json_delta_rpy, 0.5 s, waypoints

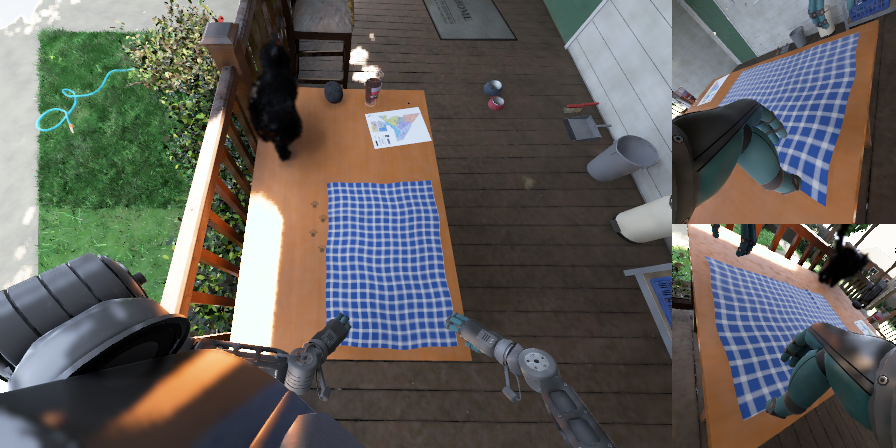R 403 -306 85, 0 1 -100, 13 99 1, 60, tips 15 9 124, 21 84 125, 4 84 125, -12 85 122. L 164 2 81, 0 1 -100, -99 13 0, 60, tips 15 -9 124, 21 -84 125, 4 -84 125, -12 -84 122. Base. Camera 204 34 925, 29 22 -93, 61 -79 0

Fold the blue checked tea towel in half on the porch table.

{"right": {"position": {"x": -10.5, "y": 2.3, "z": -68.3}, "rotation": {"roll": 0.0, "pitch": 0.0, "yaw": 0.5}, "thumb": {"thumb_x": 0.2, "thumb_y": 0.0, "thumb_z": 0.0}, "index": {"index_x": 0.0, "index_y": -0.2, "index_z": -0.2}, "middle": {"middle_x": 0.0, "middle_y": 0.2, "middle_z": 0.0}, "ring": {"ring_x": 0.0, "ring_y": -0.2, "ring_z": 0.0}}, "left": {"position": {"x": -10.0, "y": -4.6, "z": -63.4}, "rotation": {"roll": 0.0, "pitch": 0.0, "yaw": 0.5}, "grip": 0.63, "thumb": {"thumb_x": 0.0, "thumb_y": 0.4, "thumb_z": 0.0}, "index": {"index_x": 0.0, "index_y": -0.2, "index_z": 0.0}, "middle": {"middle_x": 0.0, "middle_y": -0.2, "middle_z": 0.0}, "ring": {"ring_x": 0.0, "ring_y": -0.2, "ring_z": 0.0}}}
